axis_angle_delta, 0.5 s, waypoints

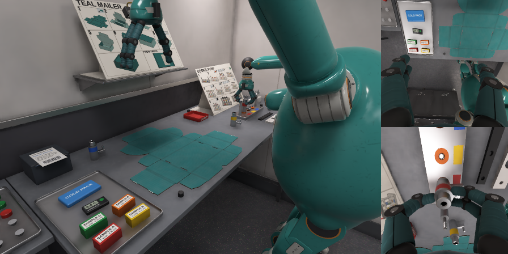R 476 -423 74, -3 3 -100, -100 -2 3, 23, tips 0 -23 130, 12 18 131, -12 16 131. L 396 378 397, 0 1 -100, 0 -100 -1, 126, tips 0 75 145, 12 -74 147, -12 -74 147. Base. Camera -78 798 461, 57 -72 -38, -78 -62 0

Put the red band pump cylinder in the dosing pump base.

right position: 0.0 0.0 2.2; gripper: 4.4; thumb: 0.0 -0.9 -0.1; index: 0.0 1.0 -0.1; middle: 0.0 1.3 0.0
left position: 0.0 0.0 0.1; rotation: 0.06 -1.00 -0.04 0.1
base: 0.0 0.0 0.0
